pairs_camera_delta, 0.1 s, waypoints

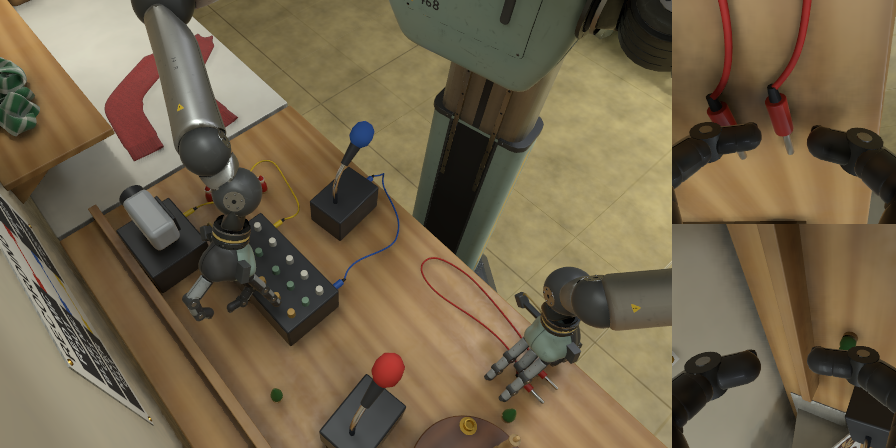R -201 155 906, -21 88 43, 74 -14 65, 27, tips 0 -23 129, 23 103 129, 0 21 131, -23 103 129. L 390 271 987, 10 71 70, 92 -33 20, 26, tips 0 23 129, 23 -103 129, 0 -21 131, -23 -103 129. Base. Camera 1004, -1 -53 -85

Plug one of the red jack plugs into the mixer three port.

R: position x=-1 y=+0 z=+0 rotation rx=+0.2 ry=+0.0 rz=+0.0 grip=+1 thumb thumb_x=+0 thumb_y=+0 thumb_z=+0 index index_x=+0 index_y=-1 index_z=+0 middle middle_x=+0 middle_y=+0 middle_z=+0 ring ring_x=+0 ring_y=+1 ring_z=-1 | L: position x=+5 y=+6 z=+14 rotation rx=+0.0 ry=-0.7 rz=-1.0 thumb thumb_x=+0 thumb_y=+1 thumb_z=+0 index index_x=+0 index_y=+0 index_z=+0 middle middle_x=+0 middle_y=+0 middle_z=+0 ring ring_x=+0 ring_y=+0 ring_z=+0 | base forward=+0 left=+0 turn_left=+0.0
